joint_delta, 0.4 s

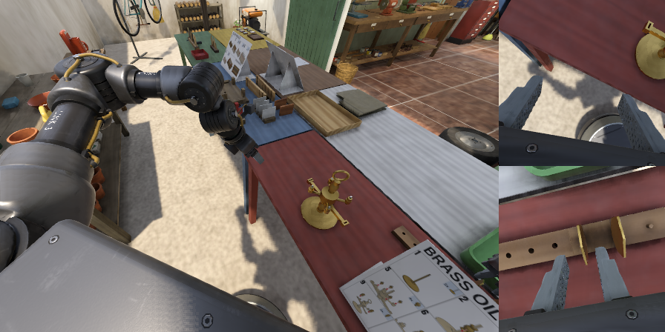R joints 97 72 -121 107 -63 -20 -13, 440 -546 131, 18 -18 -97, -71 -70 0, 31. L joints 95 40 -92 121 -70 -18 -43, 544 181 273, 42 -25 -87, -51 -86 0, 84. Torso joints 860. Base. Camera 123 28 713, 62 24 -75, 36 -93 0

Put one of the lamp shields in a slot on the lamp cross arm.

R434480492452577489469500 L500500500501500500501500 B500500500
